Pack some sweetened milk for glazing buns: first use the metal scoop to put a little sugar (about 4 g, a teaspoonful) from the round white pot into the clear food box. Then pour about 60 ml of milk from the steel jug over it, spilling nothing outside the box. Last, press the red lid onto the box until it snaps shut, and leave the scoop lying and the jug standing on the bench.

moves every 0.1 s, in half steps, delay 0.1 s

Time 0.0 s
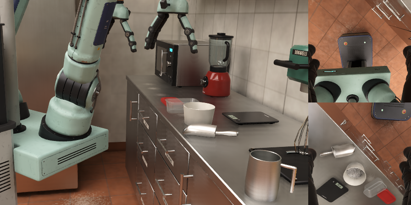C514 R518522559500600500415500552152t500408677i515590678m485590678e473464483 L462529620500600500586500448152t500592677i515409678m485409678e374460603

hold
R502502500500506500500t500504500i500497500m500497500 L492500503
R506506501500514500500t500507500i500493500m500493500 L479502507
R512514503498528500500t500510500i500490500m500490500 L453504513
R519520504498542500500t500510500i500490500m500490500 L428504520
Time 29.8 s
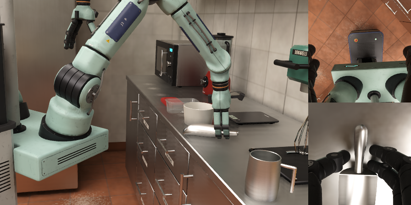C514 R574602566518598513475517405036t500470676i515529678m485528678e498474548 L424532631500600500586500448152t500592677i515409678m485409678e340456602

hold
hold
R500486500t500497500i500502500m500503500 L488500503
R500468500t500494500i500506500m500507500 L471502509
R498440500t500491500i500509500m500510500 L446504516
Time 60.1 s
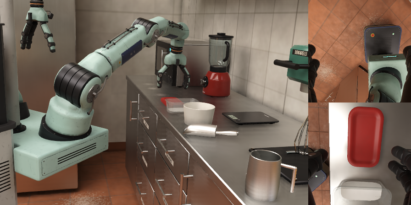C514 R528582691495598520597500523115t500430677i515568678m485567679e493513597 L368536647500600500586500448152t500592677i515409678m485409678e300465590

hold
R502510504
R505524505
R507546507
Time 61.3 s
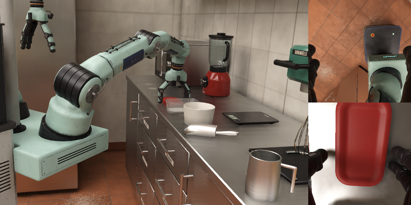C514 R531604694495598520597500524115t500430677i515568678m485567678e495524601 L368536647500600500586500448152t500592677i515409678m485409678e300465590

Rm500501500
hold
hold
Rt500503500i500499500m500499500
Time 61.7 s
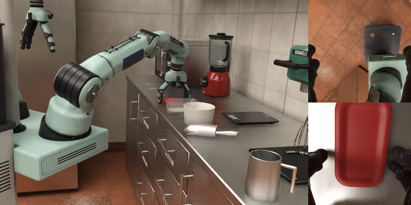C514 R531604694495598520597500524114t500430677i515568678m485567678e495524600 L368536647500600500586500448152t500592677i515409678m485409678e300465590

Rt500505500i500496500m500496500
Rt500505500
Ri500496500m500495500
Rt500502500i500496500m500495500
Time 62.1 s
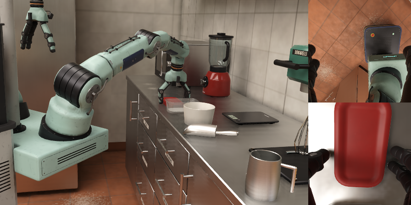C514 R531604694496598520597499524108t500435677i515564678m485566678e495524600 L368536647500600500586500448152t500592677i515409678m485409678e300465590

Rt500502500i500496500m500495500
Rt500502500i500496500m500494500
Rt500503500i500496500m500494500
Ri500496500m500494501
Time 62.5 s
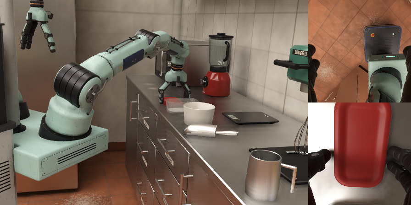C514 R531604694496598520597500524102t500437677i515560678m485563678e495524600 L368536647500600500586500448152t500592677i515409678m485409678e300465590

Rt500503500i500496500m500494501
Rt500503500i500496500m500494501
Rt500503500i500495500
Rt500498500i500501500
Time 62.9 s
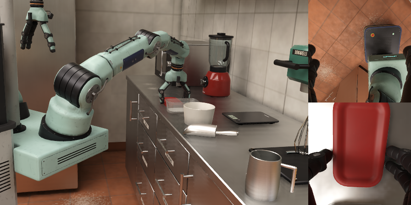C514 R531604694496598520597499524097t500439677i515557678m485561678e495524600 L368536647500600500586500448152t500592677i515409678m485409678e300465590

Ri500501500m500495500
hold
Rm500495500
Rm500494500
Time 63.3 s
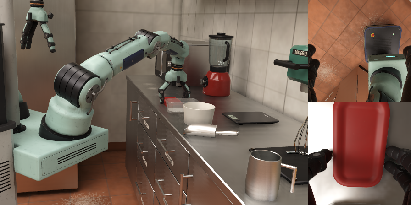C514 R531604694496598520597499524098t500438677i515558678m485559678e495524600 L368536647500600500586500448152t500592677i515409678m485409678e300465590

hold
Rm500494501
Rm500494501
hold
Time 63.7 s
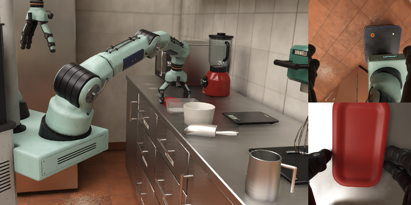C514 R531604694496598520597499524097t500437677i515558678m485557678e495524600 L368536647500600500586500448152t500592677i515409678m485409678e300465590

Rm500495500
Rt500506500i500497500m500497500
Rt500516500i500490500m500490500
Rt500525498i500483499m500483499
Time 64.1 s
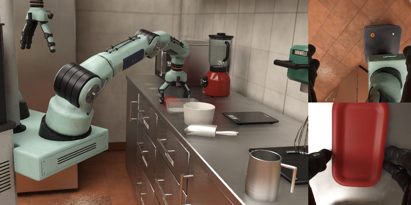C514 R531604694496598520597499524095t500439677i515557678m485556678e495524600 L368536647500600500586500448152t500592677i515409678m485409678e300465590

Rt500526498i500481499m500479499
Rt500526497i500480498m500477498
Rm500476498
Ri500480498
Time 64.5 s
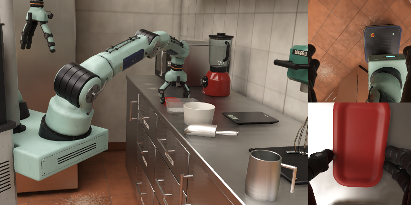C514 R531604694496598520597499524091t500442677i515555678m485556678e495524600 L368536647500600500586500448152t500592677i515409678m485409678e300465590

hold
hold
R498492498
R495476495
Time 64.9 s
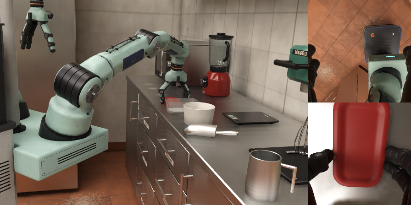C514 R531604694495598520597500524091t500442676i515555678m485555678e495524600 L368536647500600500586500448152t500592677i515409678m485409678e300465590

R495446491
R494424487
R494412483498506500500
R495414476498514500500
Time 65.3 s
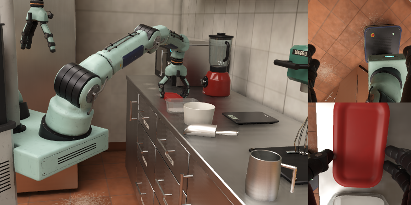C514 R530592691495598520597500523091t500442676i515555678m485555678e494515597 L368536647500600500586500448152t500592677i515409678m485409678e300465590

R501434470494530501500
R508460461492546501500
R510482461490552501500
R512488460490554501500
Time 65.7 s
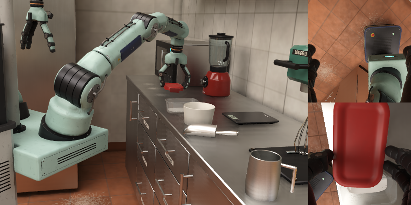C514 R531580684500599517600501497091t500442676i515555678m485555678e491504593 L368536647500600500586500448152t500592677i515409678m485409678e300465590

R512490462490554501500
R512490462490554501500
R512492462490554503500
R514490462491554505500
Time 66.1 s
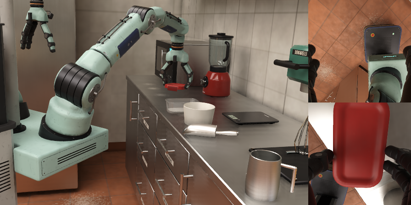C514 R533578676504599510591501458091t500442676i515555678m485555678e489500591 L368536647500600500586500448152t500592677i515409678m485409678e300465590

R515490460491554505500
R514490460493554505500
R512490462493554507500e509496491
R514490462493554509500
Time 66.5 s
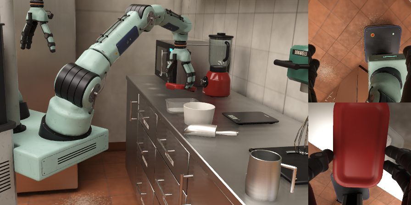C514 R536575667502600503566501425091t500442676i515555678m485555678e489498590 L368536647500600500586500448152t500592677i515409678m485409678e300465590

R515492460495554509500
R514494462495550507500
R509508471497540506500
R506524481496528504500
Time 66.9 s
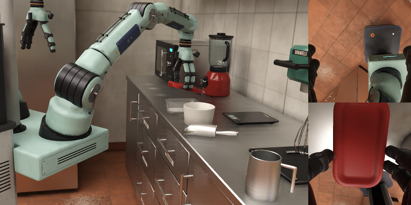C514 R539574659496600499533500405091t500442676i515555678m485555678e491496587 L368536647500600500586500448152t500592677i515409678m485409678e300465590

R505528489498514502500
R502520496
R500508500
hold
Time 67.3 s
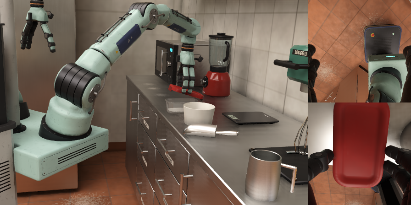C514 R540579657495600499524500403091t500442676i515555678m485555678e492497587 L368536647500600500586500448152t500592677i515409678m485409678e300465590

hold
hold
R500502500
R500508500500500498500
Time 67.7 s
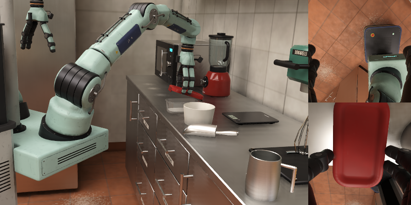C514 R540579658495600499524500403091t500442676i515555678m485555678e492497587 L368536647500600500586500448152t500592677i515409678m485409678e300465590

R500516500500500496500
R498518500501500494500
R496516498
R492512497502500496500
